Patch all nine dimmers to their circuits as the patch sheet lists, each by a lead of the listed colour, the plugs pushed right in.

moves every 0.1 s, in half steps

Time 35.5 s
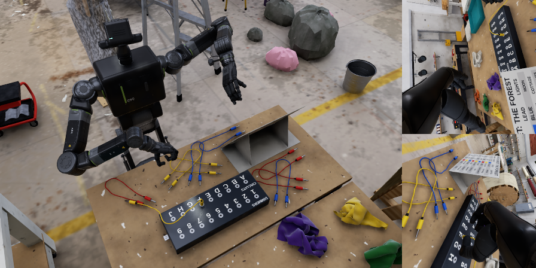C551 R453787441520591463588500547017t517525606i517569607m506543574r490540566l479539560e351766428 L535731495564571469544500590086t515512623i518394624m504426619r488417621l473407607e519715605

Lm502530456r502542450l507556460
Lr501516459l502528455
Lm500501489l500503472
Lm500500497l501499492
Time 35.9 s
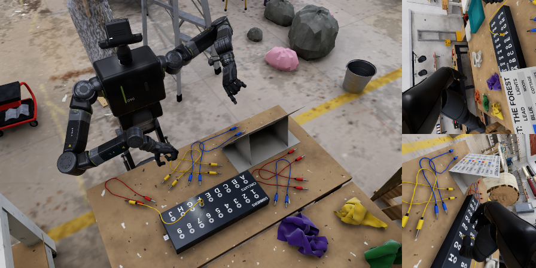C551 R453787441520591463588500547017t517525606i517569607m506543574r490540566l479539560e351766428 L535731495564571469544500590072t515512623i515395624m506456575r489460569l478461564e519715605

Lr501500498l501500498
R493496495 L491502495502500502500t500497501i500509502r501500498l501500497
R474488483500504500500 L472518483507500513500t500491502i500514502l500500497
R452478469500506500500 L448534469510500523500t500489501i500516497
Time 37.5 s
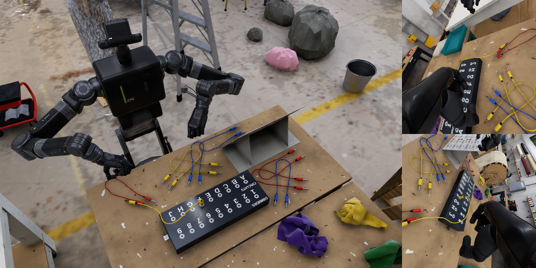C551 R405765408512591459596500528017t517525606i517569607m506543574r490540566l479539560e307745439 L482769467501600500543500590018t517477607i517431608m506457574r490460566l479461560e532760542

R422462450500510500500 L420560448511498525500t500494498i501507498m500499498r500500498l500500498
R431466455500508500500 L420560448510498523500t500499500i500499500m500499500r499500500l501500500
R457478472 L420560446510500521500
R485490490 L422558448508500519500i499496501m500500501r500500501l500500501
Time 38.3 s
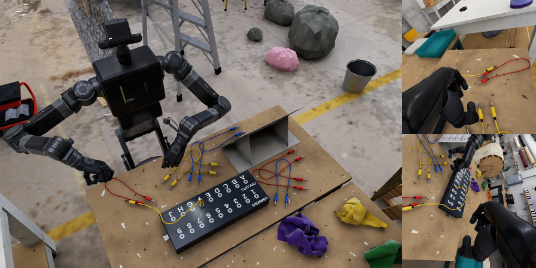C551 R391758399510591459597499523017t517525606i517569607m506543574r490540566l479539560e300740444 L448793445472595514543499591017t517476607i517431608m506456574r490460566l478461560e513779520

L422560448506498515500
L424560448503498514500
L424558448503498512500
L424560446503498512500e443514458
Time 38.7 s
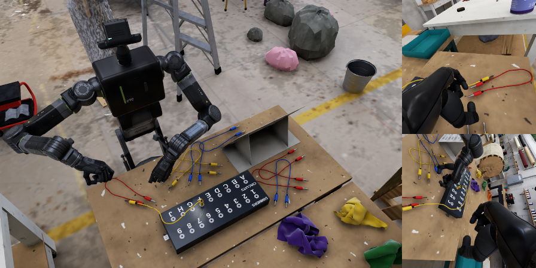C551 R391758399510591459597500523017t517525606i517569607m506543574r490540566l479539560e300740444 L432806434462591518542499591017t517476607i517431608m506456574r490460566l478461560e499785511

L424562448503498510500
L430564449501498508500
L431568453501498508500
L435574457501498506500
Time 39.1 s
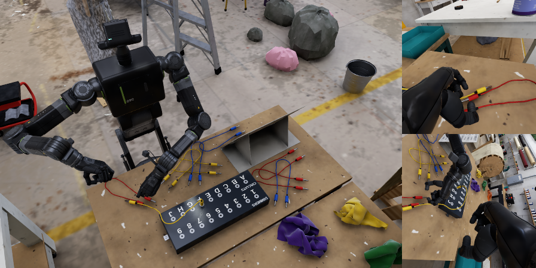C551 R391758399510591459597500523017t517525606i517569607m506543574r490540566l479539560e300741444 L416819423456588521542499591017t517476607i517431608m506456574r490460566l478461560e486787503

L442580462500498504500e435500471
L450578469e450488469
L474548481e476486480
L495516492
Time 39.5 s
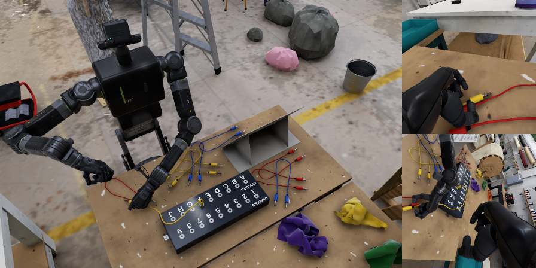C551 R391759398510591459597500523017t517525606i517569607m506543574r490540566l479539560e301741444 L406834417455587522541499591017t517476607i517431608m506456574r490460566l478461560e475786497

L506500499498498500500
L504498502498498500500
L502498502
hold
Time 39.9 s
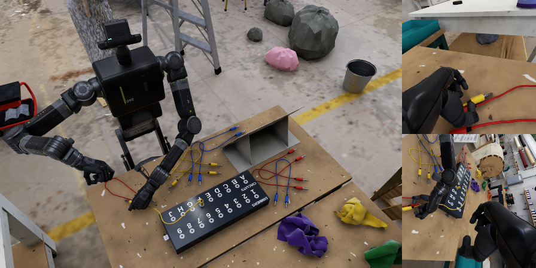C551 R391758399510591459597500523017t517525606i517569607m506543574r490540566l479539560e301741444 L406834416454587520540500591017t517476607i517431608m506456574r490460566l478461560e476786497

hold
R500498504
R503496506
hold
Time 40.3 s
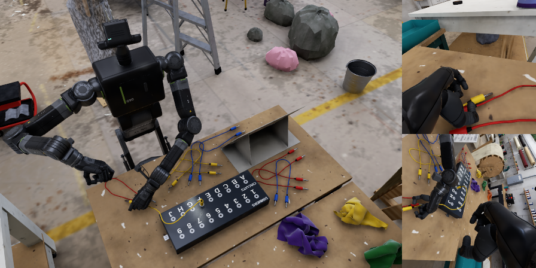C551 R391758399510591459597500523017t517525606i517569607m506543574r490540566l479539560e300741444 L406834416455587520540500591017t517476607i517431608m506456574r490460566l478461560e476786497

R503496506
hold
hold
hold
L495516509495492488500e508498499
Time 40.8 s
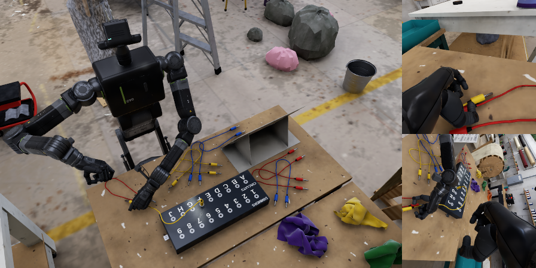C551 R391758399510591459597500523017t517525606i517569607m506543574r490540566l479539560e300741444 L406834416455587520540500592017t517476607i517431608m506456574r490460566l478461560e476786497

L490532515492486479500e512496501
L490538515492488481500e510492497
L495530509495492488500e503490494
L500520504e501492494
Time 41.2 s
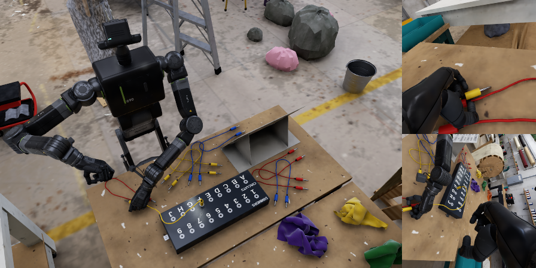C551 R391758399510591459597499523017t517525606i517569607m506543574r490540566l479539560e300741444 L405842418464592513533500594017t517476607i517431608m506456574r490460566l478461560e478785497

hold
R502498502
hold
Lt500499500
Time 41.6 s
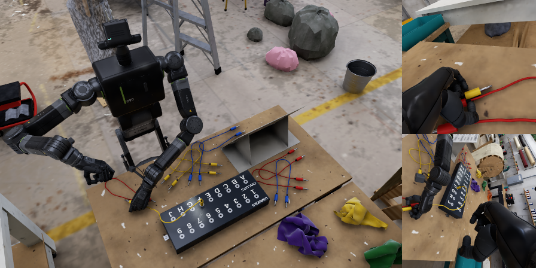C551 R391758399510591459597500523017t517525606i517569607m506543574r490540566l479539560e301741444 L405843418464593513533500594017t517476607i517431608m506456574r490460566l478461560e478785496

hold
hold
hold
L502498504
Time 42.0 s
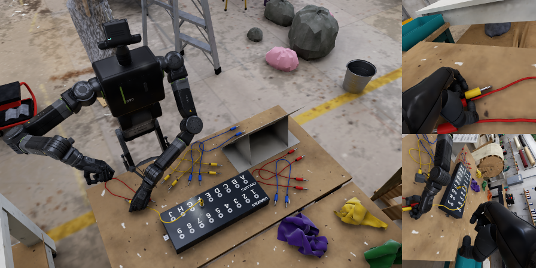C551 R391758399510591459597500523017t517525606i517569607m506543574r490540566l479539560e301741444 L405842418464593513533500594016t517475607i517431608m506456574r490460566l478461560e478785496

hold
hold
hold
L500494502498500500500t499500499
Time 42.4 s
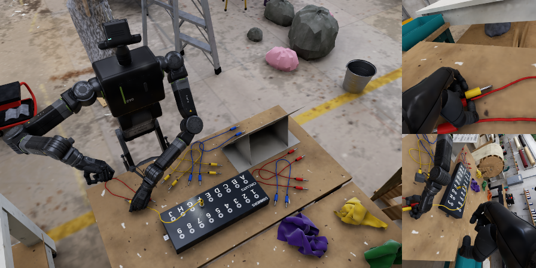C551 R391758399510591459597500523017t517525606i517569607m506543574r490540566l479539560e301741444 L405842418464593513533500595016t517475607i517431608m506456574r490460566l478461560e478785496

L498482502494500503500e510492497
L490472505492500503500e517486494
L470470505492500503500e503482486
L447478508t500500501e481482476
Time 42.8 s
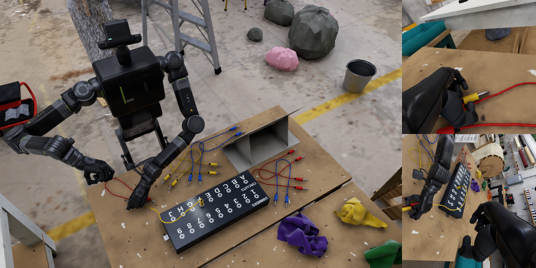C551 R392758399510591459597500523017t517525606i517569607m506543574r490540566l479539560e301741444 L401838418463592508533504594016t516475606i517431608m506456574r490460566l478461560e480783495

L428488506e457486474
L424504504
L438514503
L460522502
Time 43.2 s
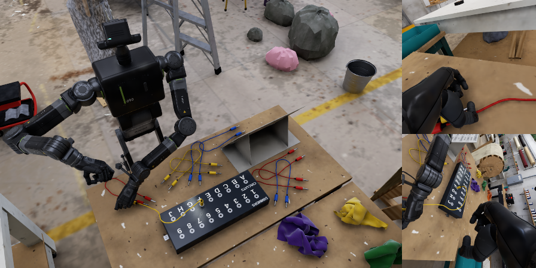C551 R391758399510591459597499523017t517525606i517569607m506543574r490540566l479539560e301740444 L388840419463592509533504594016t516475607i517431608m506456574r490460566l478461560e471781492

L482522502
L494516503
hold
L503502506t501500500
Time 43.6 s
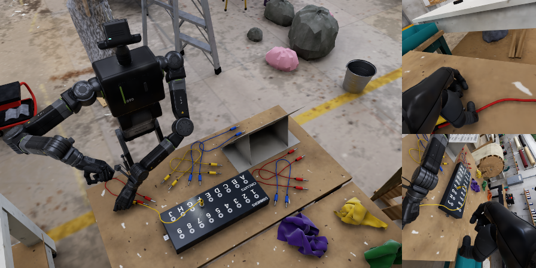C551 R391758399510591459597500523017t517525606i517569607m506543574r490540566l479539560e301740444 L386842419463592508533505594016t517475606i517431608m506456574r490460566l478461560e467783492

L508502517
L513502529
L523500532t500502500
L533500525
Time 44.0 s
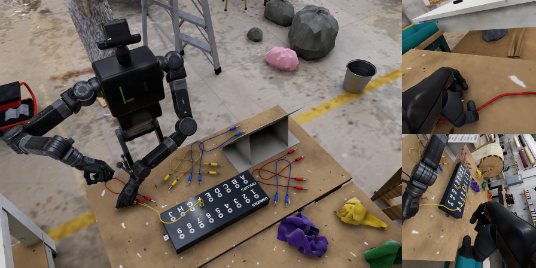C551 R391758399510591459597499523017t517525606i517569607m506543574r490540566l479539560e301740444 L389843423463592508533505594015t518474606i517431608m506456574r490460566l478461560e471785494

L541500510
L546500493t499502501
L550500483t498502501
L552500478
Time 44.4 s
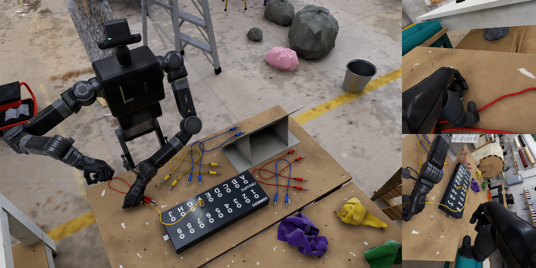C551 R391758399510591459597499523017t517525606i517569607m506543574r490540566l479539560e301740444 L397843422463592508533504594017t518476606i517431608m506456574r490460566l478461560e477784496

L546498481
L542498483t497501500e519482490
L531498487504500498500t497500500e509482487
L517498492508500497500e499484486
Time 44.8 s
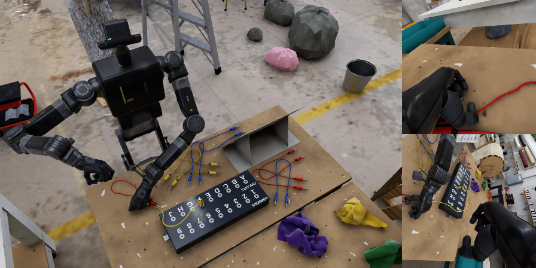C551 R391758399510591459597500523017t517525606i517569607m506543574r490540566l479539560e301741444 L405842418464593510532502595018t517476607i517431608m506456574r490460566l478461560e481781494

L506498497508500497500
hold
Lt499499500
Lt500499500r500500501
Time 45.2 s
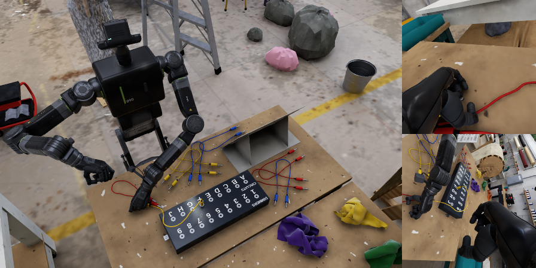C551 R391758399510591459597499523017t517525606i517569607m506543574r490540566l479539560e301741444 L405843418465593513532499595017t516476607i517431608m506456574r490460566l478461560e480779493

hold
Lt500499500
hold
Lt500499500
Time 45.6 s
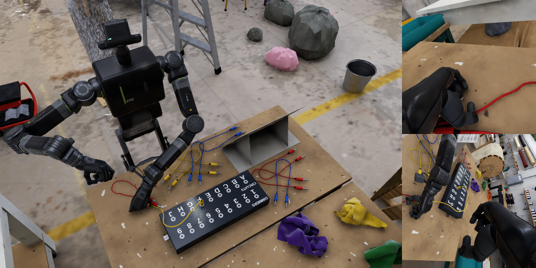C551 R391758399510591459597500523017t517525606i517569607m506543574r490540566l479539560e301741444 L405842418465593513532499595017t516476607i517431608m506456574r490460566l478461560e480779493

hold
Lt501499499r499499500
L502490502
L502478502
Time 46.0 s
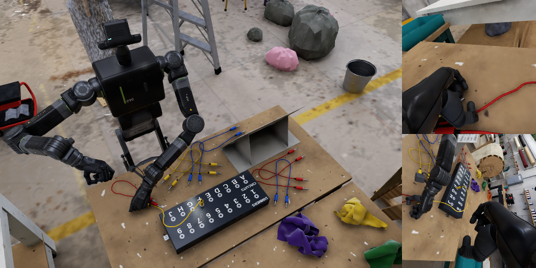C551 R391758399510591459597500523017t517525606i517569607m506543574r490540566l479539560e301741444 L405842418465593513532499595016t517475606i517431608m506456574r490459566l478461560e481779493

L516476498500496504500
L533484492501490510500r501500500
L549490489503486512500t500501501
L551492489503486514500
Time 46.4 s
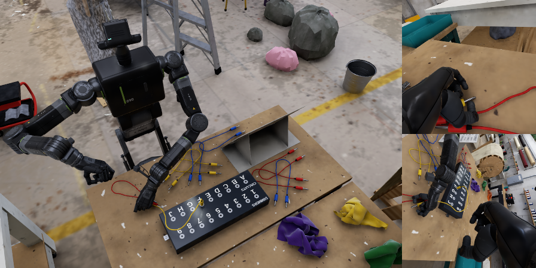C551 R391758399510591459597500523017t517525606i517569607m506543574r490540566l479539560e301741444 L412839416458590511526500597016t517475606i517431608m506456574r490459566l478461560e485779495

L553492488503486512500
L551494489503486512500
L537494492501490510500
L518496498
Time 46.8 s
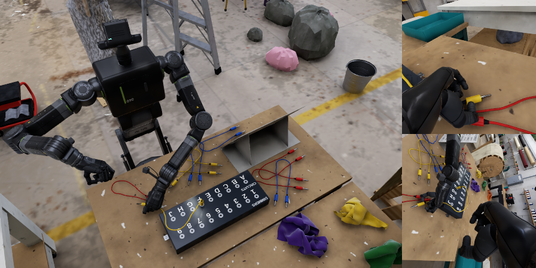C551 R391758399510591459597500523017t517525606i517569607m506543574r490540566l479539560e301741444 L420838414451587509518500598017t517475607i517431608m506456574r490459566l478461560e490780498

hold
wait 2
L500498502
L500500502
L498510500
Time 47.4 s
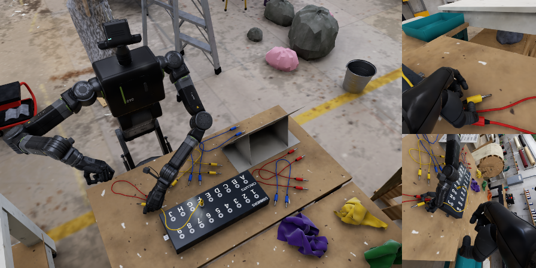C551 R391758399510591459597500523017t517525606i517569607m506543574r490540566l479539560e301741444 L420838413451587509518500598017t517475607i517431608m506456574r490459566l478461560e490780498

L494518501
L496522500
L498518500
L500518498t499500500
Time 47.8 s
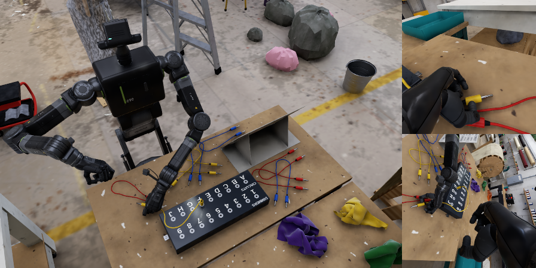C551 R391758399510591459597500523017t517525606i517569607m506543574r490540566l479539560e301741444 L419840412451586509518500598017t519476607i517431608m506456574r490459566l479461560e488781497

L500516498
Lt496500499
hold
Lt495500500
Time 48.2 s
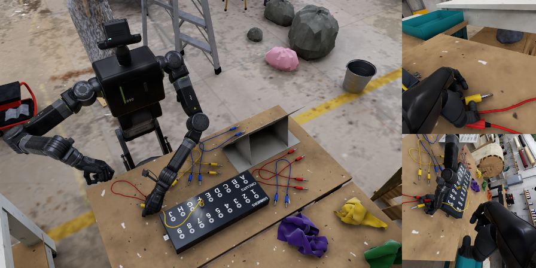C551 R391758399510591459597499523017t517525606i517569607m506543574r490540566l479539560e300741444 L419841411451586510518499598017t520475606i517431608m506456574r490459566l479461560e486780496

Lt494500500
hold
L505512506t493500500
L502508502
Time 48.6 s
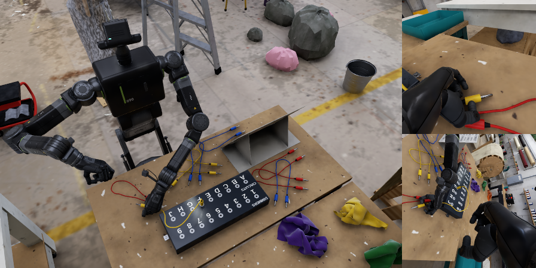C551 R391758399510591459597500523017t517525606i517569607m506543574r490540566l479539560e301741444 L418840411451586510518499598017t519475606i517431608m506456574r490459566l479461560e486780496

L502500498t493500501
L501500492t493499501
L501502486
L494502483t501500500
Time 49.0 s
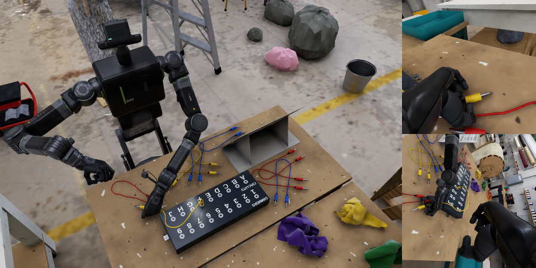C551 R391758399510591459597500523017t517525606i517569607m506543574r490540566l479539560e301741444 L418841409451587509518500598016t512475607i517431608m506456574r490459566l479461560e484780495

L496504482
L497504488t503500499e482492486
L497504492t503499499e487490487
L500504496e493492491
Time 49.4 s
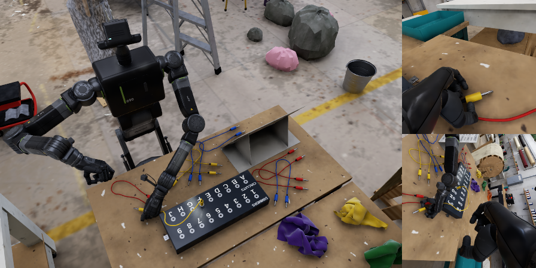C551 R391758399510591459597499523017t517525606i517569607m506543574r490540566l479539560e301740444 L417842406451587509518500598017t516475606i517431608m506456574r490459566l479461560e481779493

L502502504
hold
L503498506
Lt500500501
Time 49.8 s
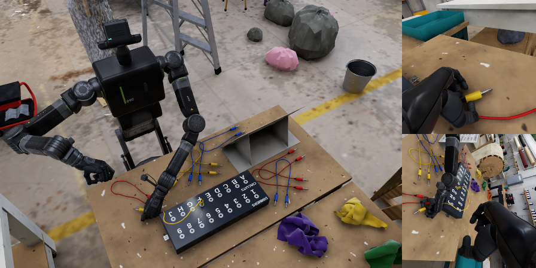C551 R391758399510591459597500523017t517525606i517569607m506543574r490540566l479539560e301741444 L418842407451587509518500598016t517475606i517431608m506456574r490459566l479461560e481778492

hold
Lt500501501
hold
hold
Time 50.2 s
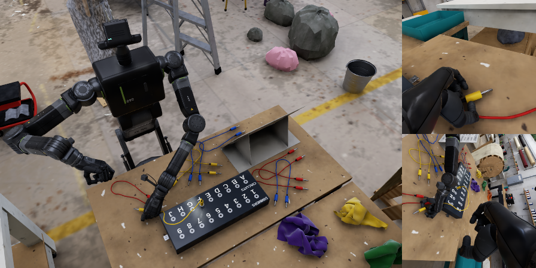C551 R391758399510591459597500523017t517525606i517569607m506543574r490540566l479539560e301741444 L418842407451587509518500598016t518475607i517431608m506456574r490459566l479461560e482778493

hold
hold
hold
Lt499500500
Lt500495500i501505500
